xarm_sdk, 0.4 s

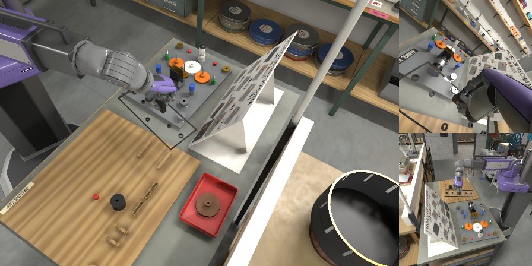R 534 387 155, 10 -2 -100, -15 99 -3, 11, tips 15 33 122, 24 60 122, 6 59 123, -8 28 64, -17 31 56. Base. Camera 1033 111 842, -42 37 -83, 59 80 6
arm.set_servo_cartesian([534.5, 386.7, 154.6, -178.3, 5.4, -171.3])
arm.set_gripper_position(104)
arm.move_thumb(15.2, 33.2, 121.8)
arm.move_index(23.7, 59.7, 122.2)
arm.move_middle(6.3, 59.4, 122.7)
arm.move_ring(-7.6, 28.4, 64.2)
arm.move_little(-17.0, 31.3, 56.4)
base.move(0.0, 0.0, 0.0)

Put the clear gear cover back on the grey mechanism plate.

arm.set_servo_cartesian([469.9, 466.9, 156.8, -178.1, 5.4, -167.9])
arm.set_gripper_position(0)
arm.move_thumb(16.2, 48.6, 115.9)
arm.move_index(21.9, 53.1, 120.6)
arm.move_middle(5.4, 52.0, 119.7)
arm.move_ring(-7.7, 28.4, 63.2)
arm.move_little(-16.6, 31.4, 56.9)
base.move(0.0, 0.1, 0.0)
